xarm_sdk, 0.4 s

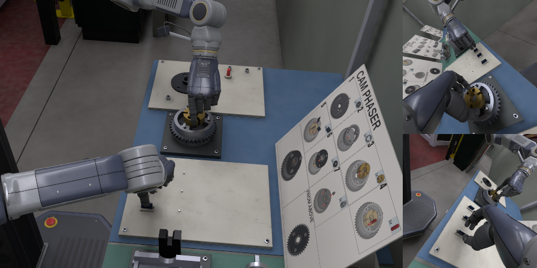R 370 -197 52, 0 0 -100, 0 100 0, 17, tips 15 31 125, 24 63 125, 6 63 125, -10 40 66, -21 39 60. L 452 51 73, -2 -1 -100, -2 100 -1, 32, tips 15 -13 125, 15 -76 125, 6 -45 63, -10 -43 56, -22 -41 51. Base. Camera 487 -793 802, -1 73 -69, 100 6 4
right.set_servo_cartesian([370.0, -197.0, 51.6, 179.8, 0.1, 179.7])
right.set_gripper_position(147)
right.move_thumb(14.8, 31.0, 124.6)
right.move_index(23.6, 62.5, 125.2)
right.move_middle(6.3, 62.8, 125.0)
right.move_ring(-9.5, 40.4, 65.7)
right.move_little(-21.2, 39.2, 59.5)
left.set_servo_cartesian([451.6, 51.2, 73.2, -179.7, -0.9, -178.8])
left.set_gripper_position(286)
left.move_thumb(14.7, -13.3, 124.6)
left.move_index(14.9, -76.4, 125.4)
left.move_middle(6.2, -44.9, 62.6)
left.move_ring(-9.9, -42.9, 55.8)
left.move_little(-21.8, -41.5, 51.1)
base.move(0.0, 0.0, 0.0)

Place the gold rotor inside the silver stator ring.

right.set_servo_cartesian([369.8, -196.8, 51.6, 179.8, 0.1, 179.7])
right.set_gripper_position(148)
right.move_thumb(14.7, 31.0, 124.6)
right.move_index(23.6, 62.6, 125.2)
right.move_middle(6.3, 63.0, 125.0)
right.move_ring(-9.6, 40.6, 65.2)
right.move_little(-21.0, 39.2, 59.6)
left.set_servo_cartesian([451.9, 51.2, 69.6, -179.7, -0.9, -178.9])
left.set_gripper_position(152)
left.move_thumb(16.4, -32.4, 121.6)
left.move_index(16.5, -58.3, 121.4)
left.move_middle(6.6, -44.4, 62.9)
left.move_ring(-10.1, -43.2, 55.6)
left.move_little(-21.4, -41.5, 51.1)
base.move(-0.1, 0.2, 0.0)
